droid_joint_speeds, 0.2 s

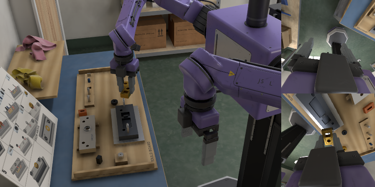R joints 125 55 56 121 -48 -92 35, 427 -205 139, 0 -1 -100, 78 -63 0, 32. L joints 154 66 46 120 -24 -116 84, 401 286 269, 0 0 -100, 0 -100 0, 94. Torso joints 730. Base. Camera 707 806 837, -26 -78 -57, -94 35 -5

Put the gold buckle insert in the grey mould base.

[-0.54, -0.70, 0.35, -0.47, -0.15, 0.16, -0.90, 0.77, 0.00, 0.00, 0.00, 0.01, -0.01, 0.01, 0.01, 0.00, 0.005, 0.000, 0.000, 0.00]
